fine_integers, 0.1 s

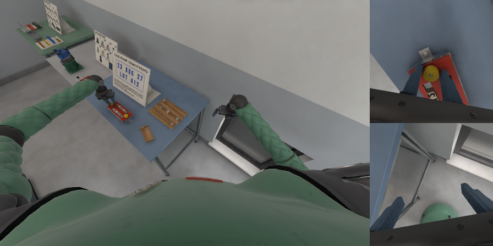R 583 -309 107, 28 8 -96, -18 -98 -13, 110. L 834 505 46, 0 0 -100, 11 -99 0, 34. Base. Camera 131 -5 798, 52 -5 -85, -10 -99 0
58347,-30890,10725,-29899,2959,-4109,11000,83385,50494,4613,-31353,-1793,14,3431,0,0,0

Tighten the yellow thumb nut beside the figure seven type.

58349,-30875,10727,-29886,2960,-4106,11000,83387,50494,4702,-31142,-4111,35,4031,2,-1,-2
